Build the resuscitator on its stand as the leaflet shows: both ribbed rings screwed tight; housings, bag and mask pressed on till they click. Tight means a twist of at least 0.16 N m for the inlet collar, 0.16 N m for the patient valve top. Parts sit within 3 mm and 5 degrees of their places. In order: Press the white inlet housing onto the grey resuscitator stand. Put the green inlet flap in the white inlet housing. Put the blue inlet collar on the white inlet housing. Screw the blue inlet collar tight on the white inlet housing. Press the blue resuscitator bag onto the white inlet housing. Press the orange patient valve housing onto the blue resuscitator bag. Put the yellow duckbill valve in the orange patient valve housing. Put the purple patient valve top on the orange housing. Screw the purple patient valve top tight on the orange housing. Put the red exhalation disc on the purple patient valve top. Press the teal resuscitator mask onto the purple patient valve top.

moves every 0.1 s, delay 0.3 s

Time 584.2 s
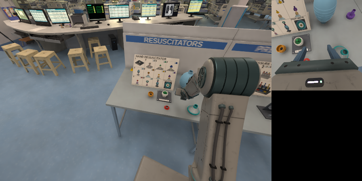C545 R595651385523576561593501464073e556541296

R540482464499511501500
R540481465499511501500
R541481464499511501500
R540481464499511501500
R539481463499512501500
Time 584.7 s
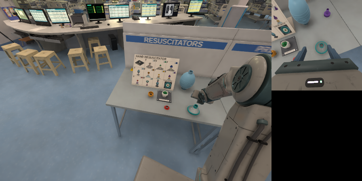C545 R614642369531577555585503448073e565534281

R539481463498512501500
R537481463498511501500
R535481461499511501500
R531481459499511501500
R527481457499511501500
